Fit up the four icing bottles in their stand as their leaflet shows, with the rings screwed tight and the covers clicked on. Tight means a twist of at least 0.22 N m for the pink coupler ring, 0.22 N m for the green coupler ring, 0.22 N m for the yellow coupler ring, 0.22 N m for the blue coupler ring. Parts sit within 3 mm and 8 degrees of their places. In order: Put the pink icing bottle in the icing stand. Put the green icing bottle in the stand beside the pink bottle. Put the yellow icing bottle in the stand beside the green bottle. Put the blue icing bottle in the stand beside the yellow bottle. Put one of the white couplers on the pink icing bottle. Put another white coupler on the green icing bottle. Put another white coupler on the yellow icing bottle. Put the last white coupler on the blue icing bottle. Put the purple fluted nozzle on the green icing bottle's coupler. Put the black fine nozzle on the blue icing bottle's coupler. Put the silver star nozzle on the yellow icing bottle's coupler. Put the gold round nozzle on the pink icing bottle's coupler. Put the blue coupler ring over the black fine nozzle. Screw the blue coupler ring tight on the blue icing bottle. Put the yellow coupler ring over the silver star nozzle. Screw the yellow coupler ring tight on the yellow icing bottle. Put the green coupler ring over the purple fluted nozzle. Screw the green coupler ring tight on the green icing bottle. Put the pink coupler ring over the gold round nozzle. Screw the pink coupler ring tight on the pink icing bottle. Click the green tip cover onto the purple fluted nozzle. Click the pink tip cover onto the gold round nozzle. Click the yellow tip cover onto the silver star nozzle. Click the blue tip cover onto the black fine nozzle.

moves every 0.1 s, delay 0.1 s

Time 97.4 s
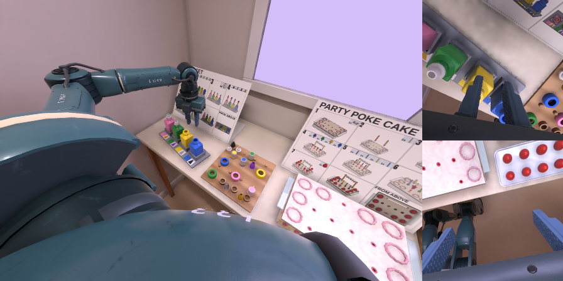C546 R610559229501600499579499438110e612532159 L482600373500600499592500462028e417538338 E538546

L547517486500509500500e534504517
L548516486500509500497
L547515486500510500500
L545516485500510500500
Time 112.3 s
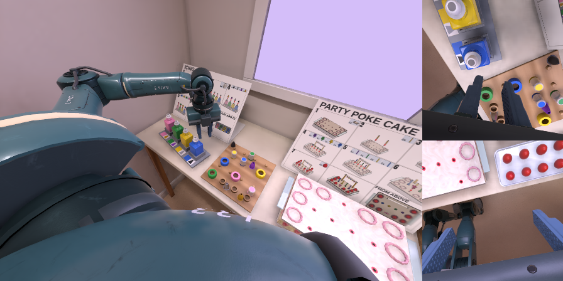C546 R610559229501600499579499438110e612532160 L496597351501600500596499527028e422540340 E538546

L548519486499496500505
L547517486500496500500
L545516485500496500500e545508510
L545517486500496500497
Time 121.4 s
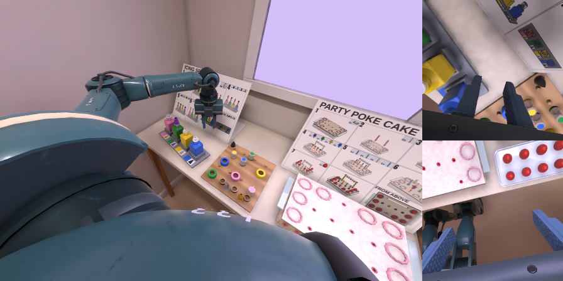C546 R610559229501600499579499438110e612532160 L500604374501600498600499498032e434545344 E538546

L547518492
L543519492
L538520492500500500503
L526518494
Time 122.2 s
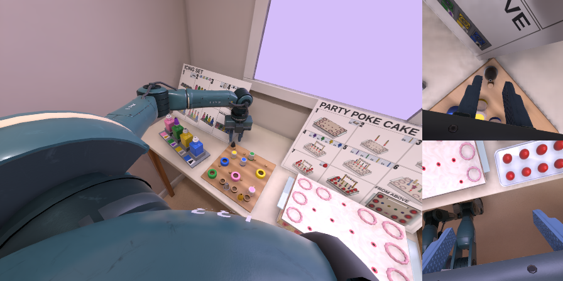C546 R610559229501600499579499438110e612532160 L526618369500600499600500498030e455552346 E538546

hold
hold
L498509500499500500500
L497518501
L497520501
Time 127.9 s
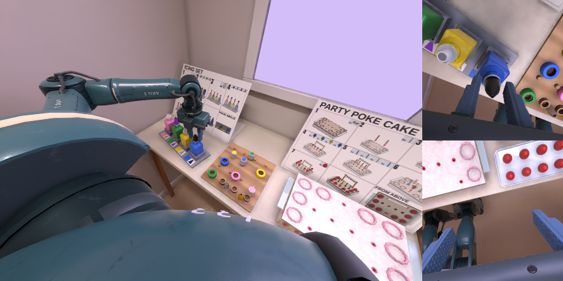C546 R610559229501600499579499438110e612532160 L481601355500600498591499458033e410540333 E538546

L500488500
L502479497500498500500
L507473490500492500500
L513474483500486500500
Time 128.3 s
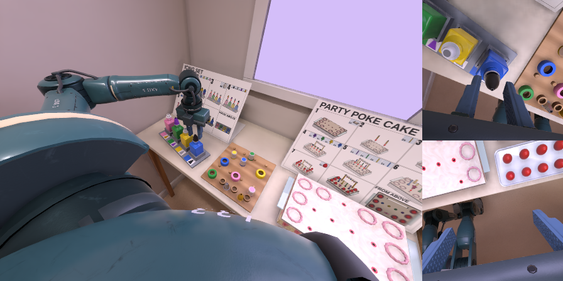C546 R610559229501600499579499438110e612532160 L482594354500600499592499461033e410539333 E538546

L517489479500481500500
L520502476500478500503
L520510474499477500500
L519513473499476500497
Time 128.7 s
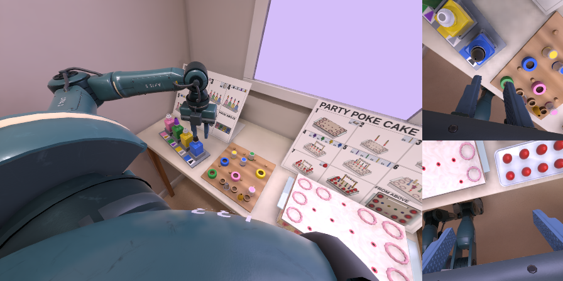C546 R610559229501600499579499438110e612532160 L490590344501600499599499489036e416540337 E538546

L519515473500476500500
L521517472500477500500
L522519473500477500500
L523521474500476500500e527511510
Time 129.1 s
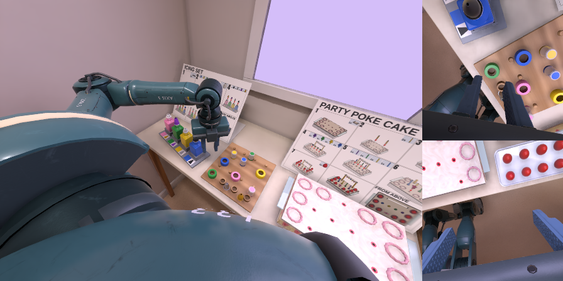C546 R610559229501600499579499438110e612532160 L499597332501600499597500525031e426546341 E538546

L523524474500476499500e529515507
L521526475500477499500e528519504
L519529475500477500500
L516528478500480500500
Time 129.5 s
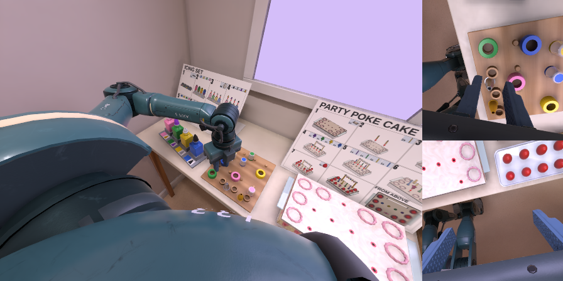C546 R610559229501600499579499438110e612532160 L508609320501600499582499557031e439554344 E538546

L511523485500487499500
L505517492500494499500
L502508497500498500500
hold
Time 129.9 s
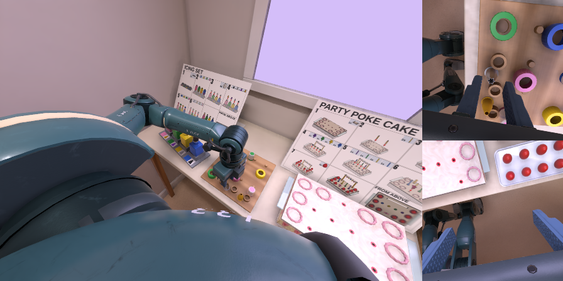C546 R610559229501600499579499438110e612532160 L512618314501600500571499571031e443559343 E538546

hold
hold
L498509500
L498517500
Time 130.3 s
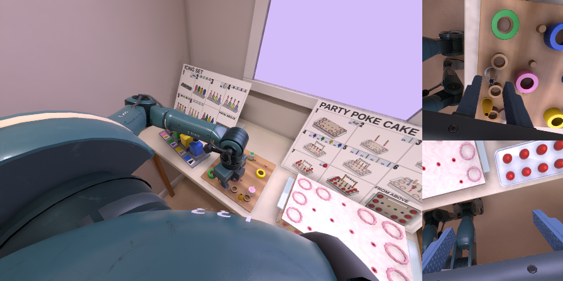C546 R610559229501600499579499438110e612532160 L513618314501600500571499571031e443560343 E538546

L498519500
L500517500
L500511500
hold
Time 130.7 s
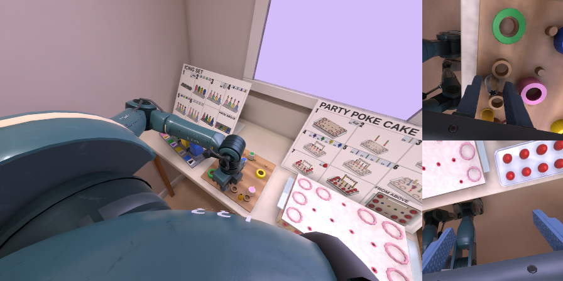C546 R610559229501600499579499438110e612532159 L512626314501600500571500571031e443562342 E538546

L499501500
L500500500500500500484
L500500500
hold
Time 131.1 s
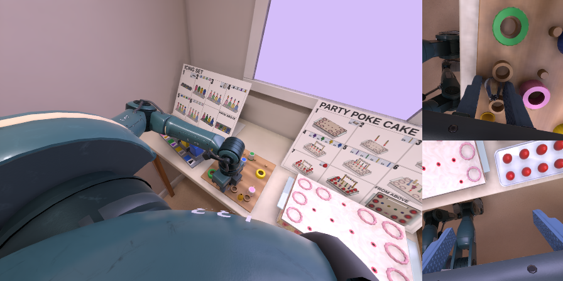C546 R610559229501600499579499438110e612532159 L512627314501600500571500570023e443563342 E538546

hold
L500498500
L500491500
L498482502
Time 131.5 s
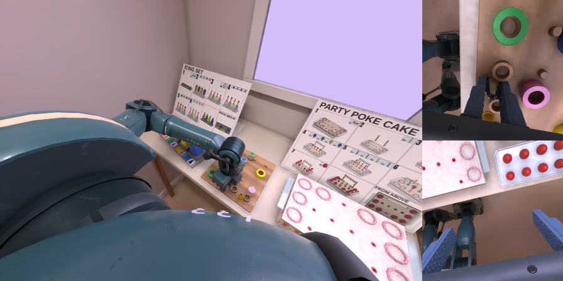C546 R610559229501600499579499438110e612532159 L512626314501600500571500570020e442562342 E538546

L491473511
L485467521
L480466527500500500500
L476465530
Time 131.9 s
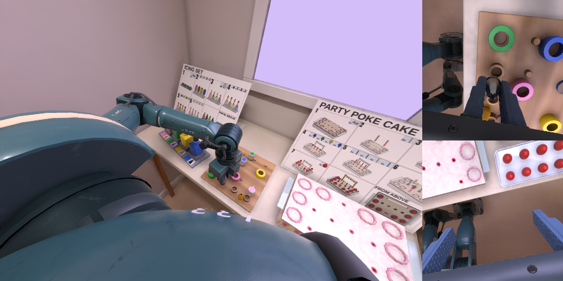C546 R610559229501600499579499438110e612532159 L507613321501600500571499571020e433553343 E538546

L476466530
L476467531
L475470531
L474472532
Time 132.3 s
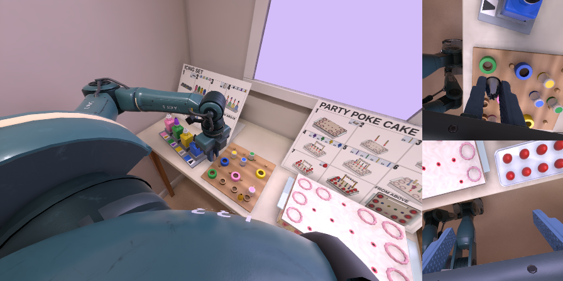C546 R610559229501600499579499438110e612532159 L496598334502600500571499571020e419544339 E538546

L471477536
L470483539
L469492539
L469497539
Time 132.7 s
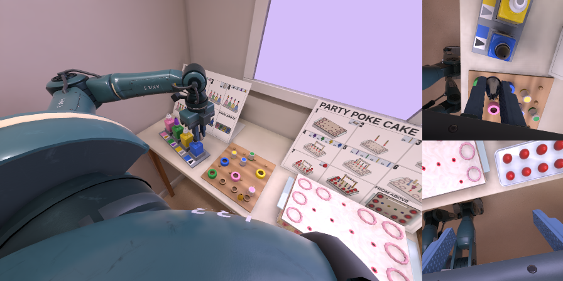C546 R610559229501600499579499438110e612532159 L483589350502600500571499571020e409539333 E538546

L470500538
L472502534
L481508523
L491514511
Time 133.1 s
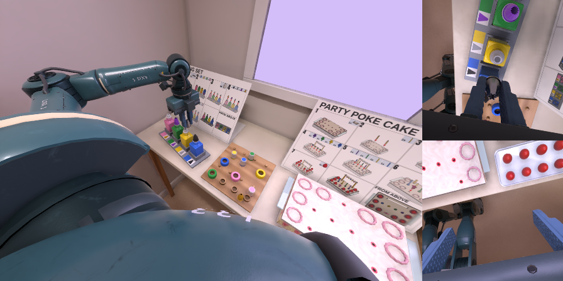C546 R610559229501600499579499438110e612532159 L470590366502600499571499571020e405538329 E538546

L497515504
L499513501
L500508500
hold
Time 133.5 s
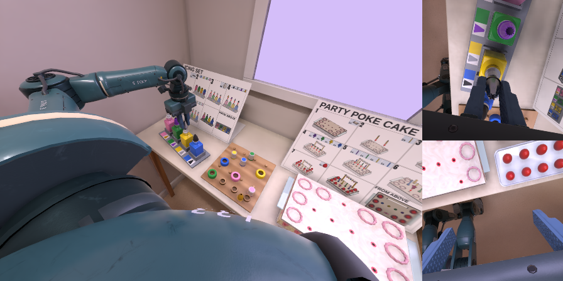C546 R610559229501600499579499438110e612532159 L469596368501600500571499570020e405538329 E538546

hold
hold
L500500501500504500500
L500501501500511500500
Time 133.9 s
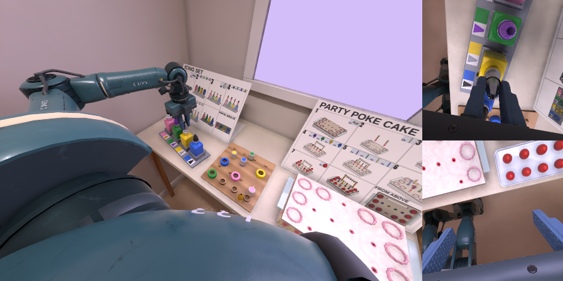C546 R610559229501600499579499438110e612532159 L469596368501600500573499569020e405538329 E538546

L500503501500517500500
L500505501500518500500
L500506501500518500500
L500506500500518500500
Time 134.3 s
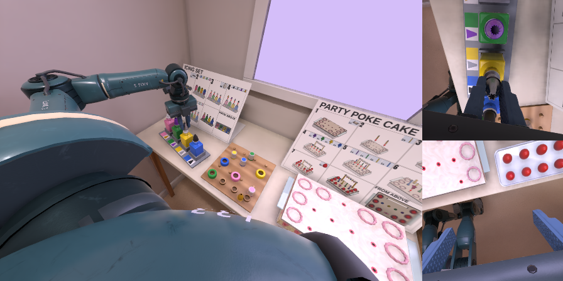C546 R610559229501600499579499438110e612532159 L469598368501600499588499547020e405539329 E538546

L500505499500514500500
L500505500
L500506500
L500506500
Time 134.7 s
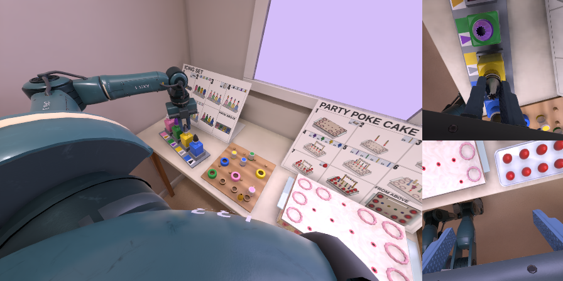C546 R610559229501600499579499438110e612532159 L469600368501600499593499536020e405539329 E538546

L500504500
L500500500
hold
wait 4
L500500500500500500514
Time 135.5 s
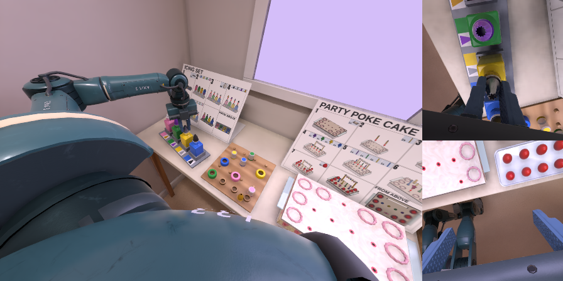C546 R610559229501600499579499438110e612532159 L469601368501600499593499536020e405539329 E538546

L500500500500500500513
hold
hold
hold
L500494500
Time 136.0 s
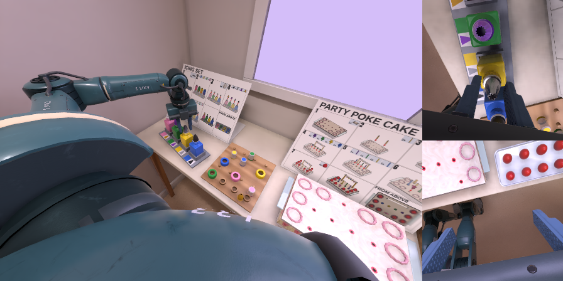C546 R610559229501600499579499438110e612532159 L469601368501600499593499536033e405539329 E538546

L500484500
L506475493500498500500
L515470482500493500503
L524473472500488500500
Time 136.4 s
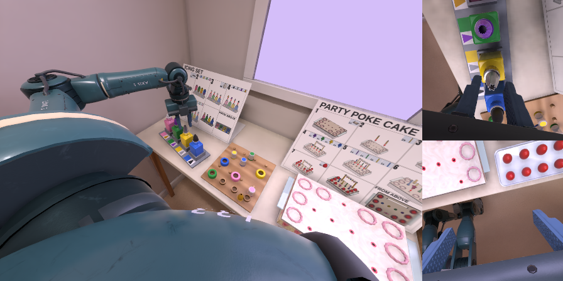C546 R610559229501600499579499438110e612532159 L471593366501600499592499539033e405538330 E538546

L531482466500485500497
L534492462500484500500
L533501460499483500500
L533509461499483500500
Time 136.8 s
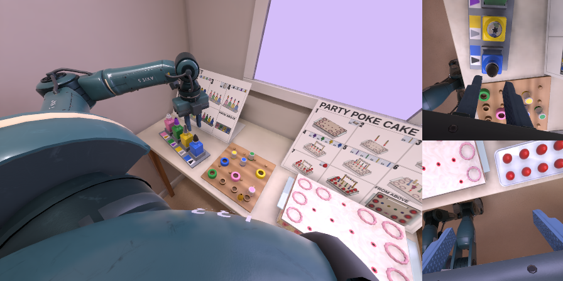C546 R610559229501600499579499438110e612532160 L484586350501600500581499559031e413541335 E538546

L533515462499483500500
L532520463500483500500e531511515
L532524462500484500500e534513514
L532524463500484499500e537520511
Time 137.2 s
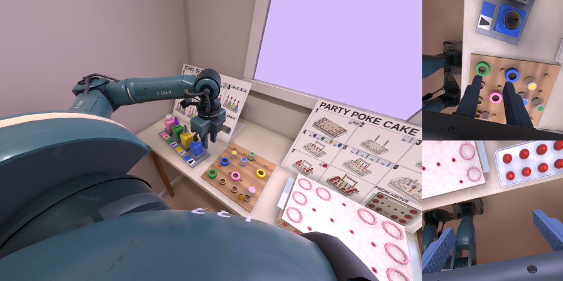C546 R610559229501600499579499438110e612532160 L499593333501600500563499577031e427546342 E538546

L531525464500484499500e539523508
L530524465499484500500
L530523464499485500500
L529524465500485499500
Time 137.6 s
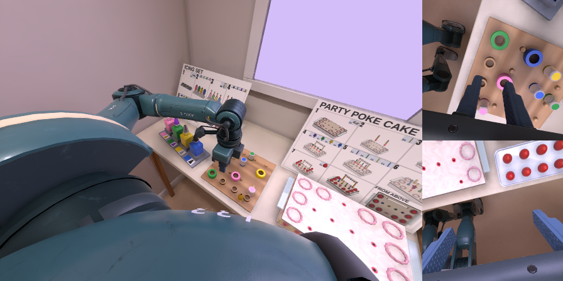C546 R610559229501600499579499438110e612532160 L513604317501600500543500590031e446557344 E538546

L528524468500486499500
L521523475500489500500
L513520485500494500500
L506513494500497499500
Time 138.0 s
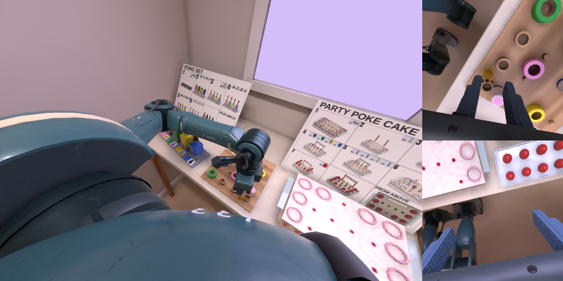C546 R610559229501600499579499438110e612532160 L523614305501600501526499597031e459565342 E538546

L501505498
L500501500
hold
hold
L499502501500501500500
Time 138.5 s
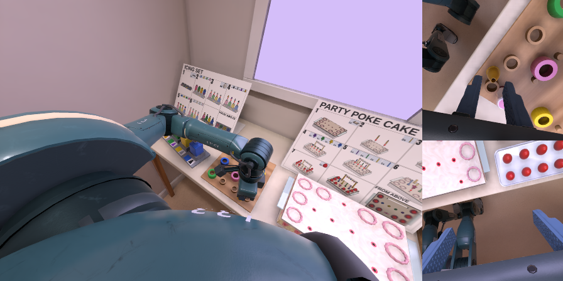C546 R610559229501600499579499438110e612532160 L524617304501600500524499597031e459566341 E538546

L499506501500503500500
L499512501500505500500
L499519501500506500500
L499520501500505501500
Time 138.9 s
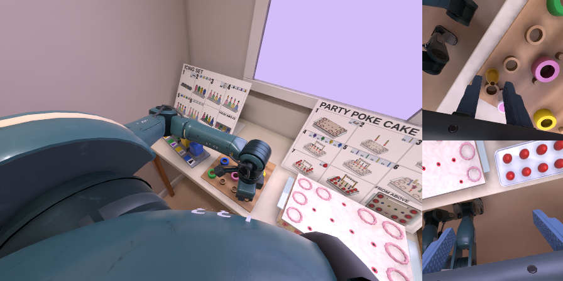C546 R610559229501600499579499438110e612532160 L524621304501600500530499596031e458568341 E538546

L500515502
L501509501
L501504500
hold
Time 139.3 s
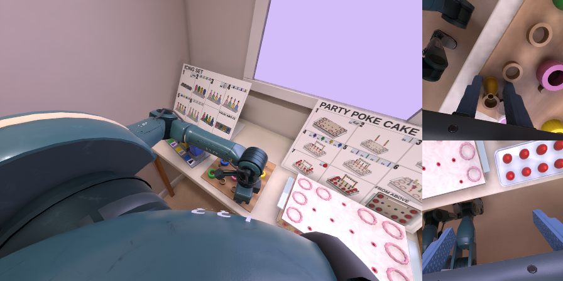C546 R610559229501600499579499438110e612532160 L524627305500600500533500595031e458569340 E538546

L500500500
L500500500500500499484
hold
L500500500500500500500
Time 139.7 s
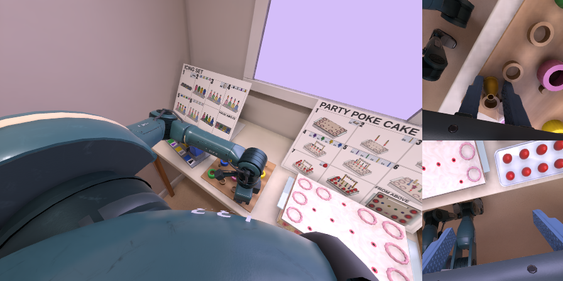C546 R610559229501600499579499438110e612532160 L524627304501600500533499595020e458569340 E538546

hold
L500498500
L500490500
L499480502
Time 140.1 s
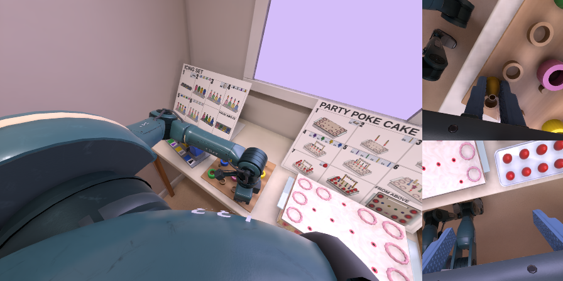C546 R610559229501600499579499438110e612532160 L524625304501600500533499595019e458569340 E538546

L492471511
L483467520
L475470528
L470474533
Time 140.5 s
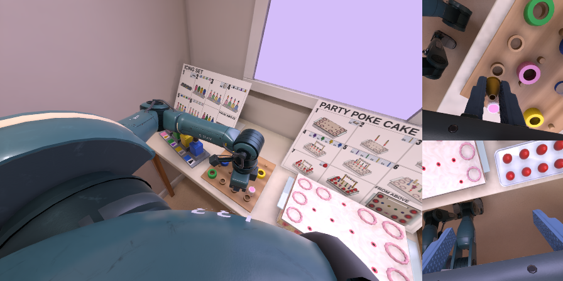C546 R610559229501600499579499438110e612532160 L517612313501600501533499595019e449560343 E538546

L468476536
L468477537
L468476536
L468476535
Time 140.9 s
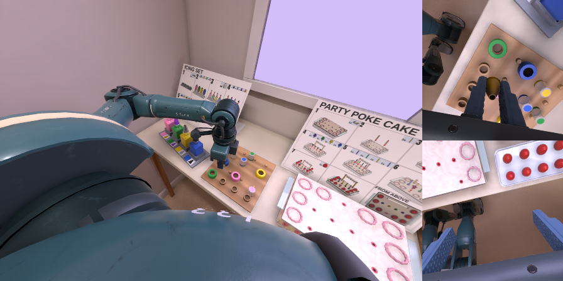C546 R610559229501600499579499438110e612532159 L503601329501600500533499595019e429550342 E538546

L469477536
L469478538
L468482538
L467485538
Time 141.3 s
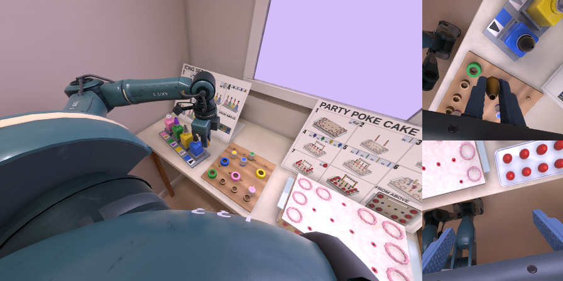C546 R610559229501600499579499438110e612532160 L489591345501600500533499594019e414542336 E538546

L466490538
L465495538
L464498539
L464499539
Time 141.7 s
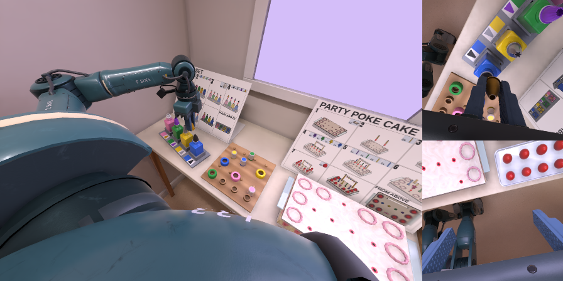C546 R610559229501600499579499438110e612532160 L473588362501600500533500595019e406538330 E538546

L465500539
L465501539
L464501540
L464501539
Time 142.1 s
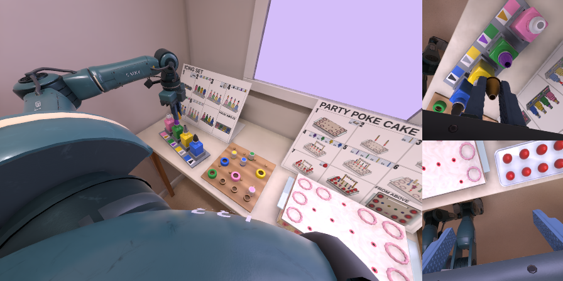C546 R610559229501600499579499438110e612532160 L457589379501600500533500595019e403537328 E538546

L466502538
L470504534
L481511523
L492516511e503501503
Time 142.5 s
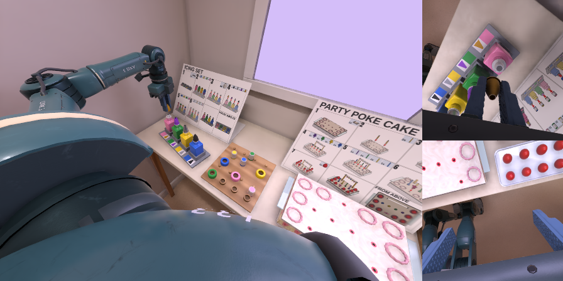C546 R610559229501600499579499438110e612532159 L445591393502600500533500595019e405539329 E538546

L498516504e502500502
L501512502e501500501
L501508500
L501502500
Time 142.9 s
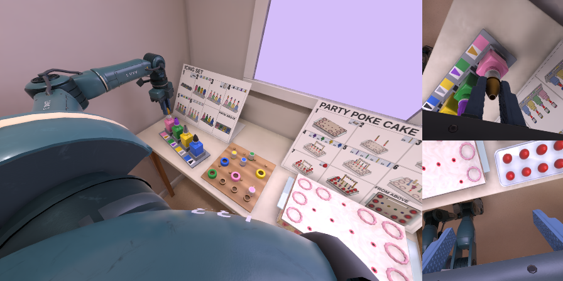C546 R610559229501600499579499438110e612532159 L444597395501600500533499595019e406539330 E538546

hold
hold
L500500500500502500500
L499501500500509500500
L498503500500515500500
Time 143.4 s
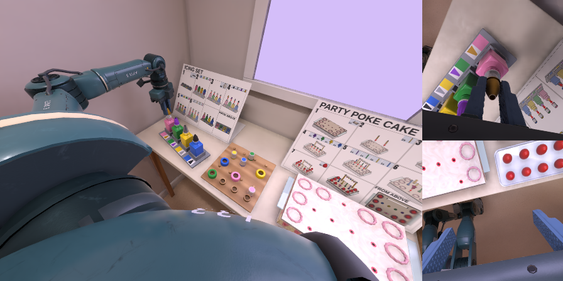C546 R610559229501600499579499438110e612532159 L444597394501600500536499593019e406539330 E538546

L498504501500517500500
L499505501500518500500
L500505500500518500500
L500504500500516500500
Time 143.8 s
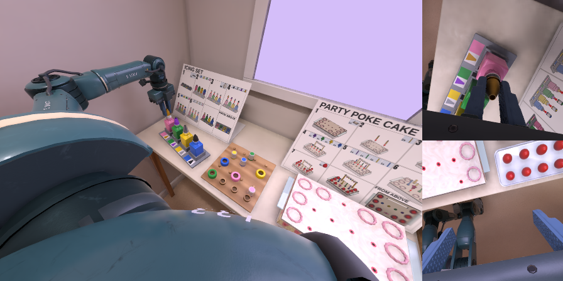C546 R610559229501600499579499438110e612532159 L444599395501600500559499581019e406539330 E538546

L500505500500509500500
L500505500500503500500
L500505500
L500505500
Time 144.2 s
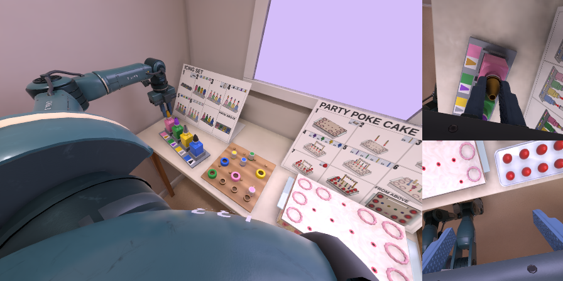C546 R610559229501600499579499438110e612532159 L444601395501600500568499573019e406540330 E538546

hold
L500500500
hold
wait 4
L500500500500500500515
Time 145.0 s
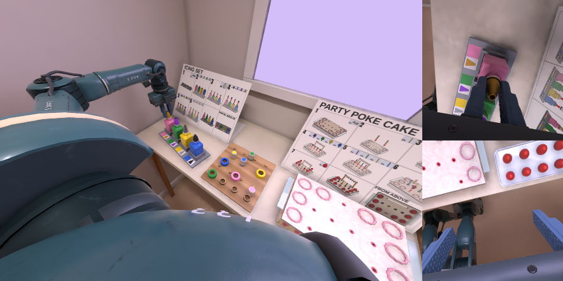C546 R610559229501600499579499438110e612532160 L444601395501600500568499573019e406540330 E538546

L500500500500500500514
hold
hold
hold
L500493500
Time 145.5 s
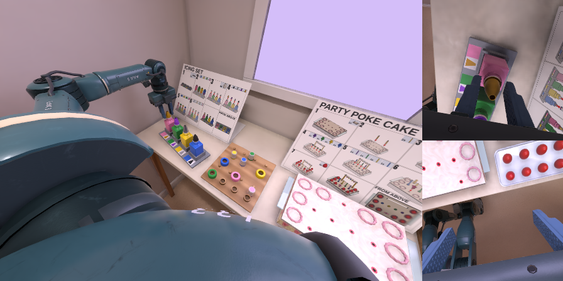C546 R610559229501600499579499438110e612532159 L444601395501600500568499573033e406540330 E538546

L501485499
L509478494500497500504
L520475486500492500500
L529481478500487500500
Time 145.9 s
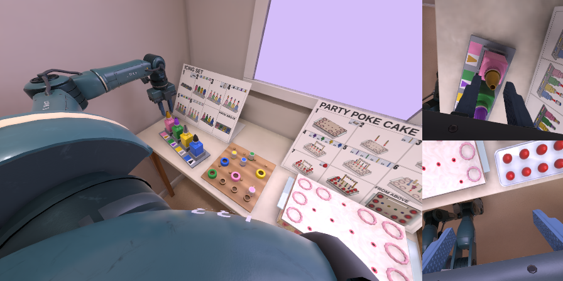C546 R610559229501600499579499438110e612532159 L447594393501600500565499576037e405538330 E538546

L535491472500484500503
L538498470499483500500
L540500469499482500503
L541500469499482500500
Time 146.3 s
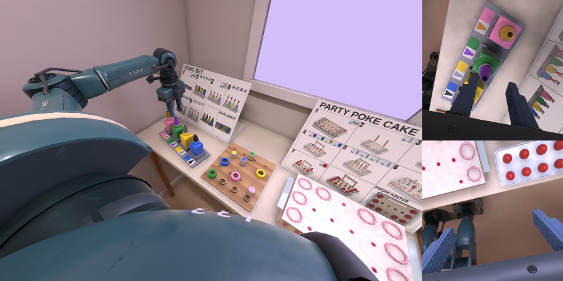C546 R610559229501600499579499438110e612532160 L462590381501600500546499589043e407539331 E538546

L540499469500482500503
L540500470500482500500
L539502470499482500500
L540507470499482499500e522505513
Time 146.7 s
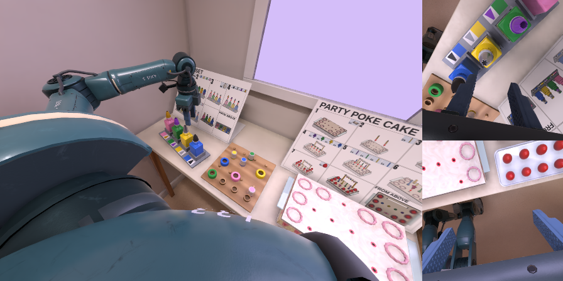C546 R610559229501600499579499438110e612532160 L480590367500600501520499598046e414542336 E538546

L539512472500483499500e522507512
L538516474500483500500
L535522475500484500505
L534526475500485500500
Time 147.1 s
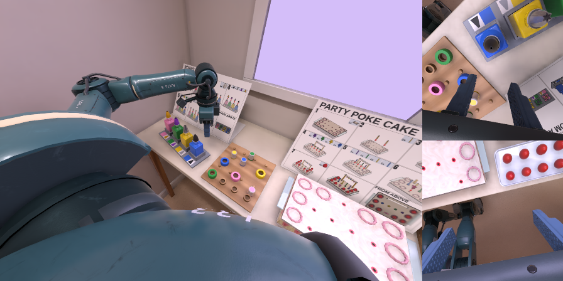C546 R610559229501600499579499438110e612532160 L497596355500600501494499600046e425547341 E538546

L532530475500486499500
L527533479500488499500
L520533484500491500500
L512529490500495500500
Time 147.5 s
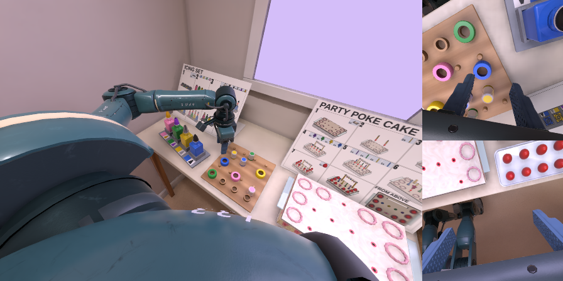C546 R610559229501600499579499438110e612532160 L510609345500600501474499597051e436555343 E538546

L505521496500498499500
L500512499500499499503
L500504500500500500500
L500500500500500500494
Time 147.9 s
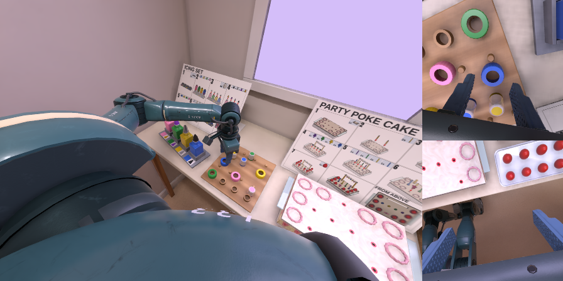C546 R610559229501600499579499438110e612532160 L512617343501600501471500596054e437558342 E538546

hold
hold
hold
L500510501
